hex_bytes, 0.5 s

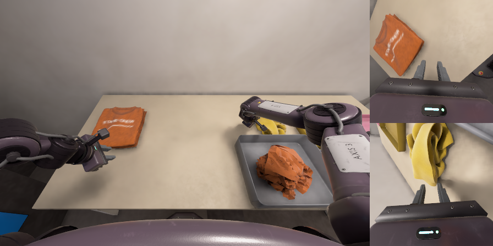R 442 621 541, 61 67 43, -55 75 -38, 31. L -297 478 240, 7 90 42, 54 32 -78, 29. Base. Head 0 50. Camera 696, 0 77 64, 100 0 0

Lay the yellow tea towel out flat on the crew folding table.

8037F381C800800800B89800800800800800800BBB800800800800800
